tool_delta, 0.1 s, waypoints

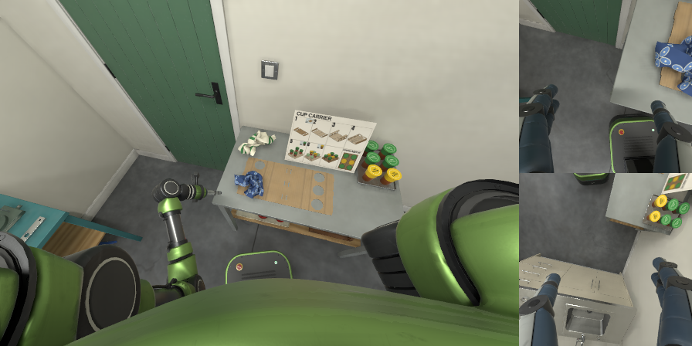R 873 208 92, 0 100 1, -11 -1 99, 126, tips 0 -75 146, 12 74 147, -12 74 147. L -273 776 343, -4 91 42, 100 7 -5, 126, tips 0 75 145, 12 -74 147, -12 -74 147. Base. Head -6 60. Camera 1685, 0 87 50, 100 0 0

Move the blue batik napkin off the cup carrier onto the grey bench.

R496507503501501501500 L500499500500500501500 B500500500 E496495
